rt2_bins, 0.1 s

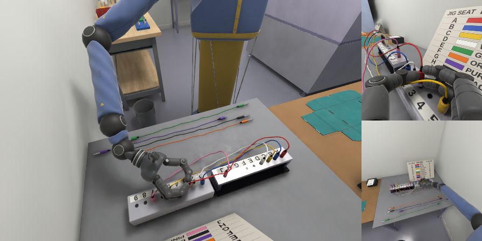R 944 -84 95, 23 93 -27, 97 -24 1, 6, tips 0 -17 159, 15 10 161, -15 14 161. Base. Camera 1154 -40 652, -66 -17 -73, -19 98 -5

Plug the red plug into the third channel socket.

0 128 128 127 128 128 128 255 128 128 128 128 128 128 128 128 128 128 128 128
